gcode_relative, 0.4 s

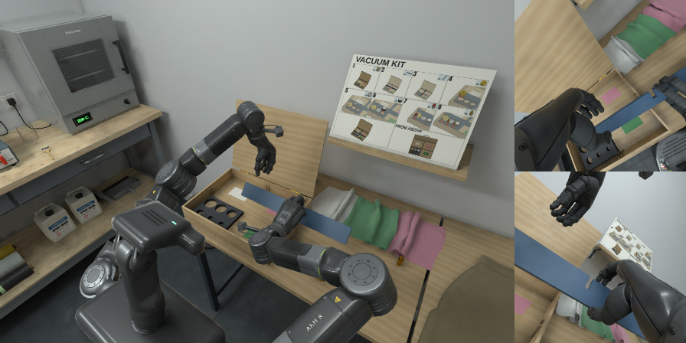R 585 -40 202, 75 0 -67, 67 0 75, 50, tips 15 12 125, 23 77 125, 6 77 125, -10 43 56, -22 42 51. L 615 114 296, -39 0 -92, -92 5 39, 39, tips 15 -20 124, 21 -74 125, 4 -74 125, -12 -75 122, -27 -77 109. Base. Camera -26 -366 903, 63 49 -60, 58 -81 -6

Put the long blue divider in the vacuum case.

T1 G91 G1 X-4.3 Y29.6 Z4.7 A-0.1 B-7.6 C0.2 S35.1
T2 G91 G1 X6.2 Y-17.5 Z-14.9 A-0.1 B2.6 C0.1 S39.2
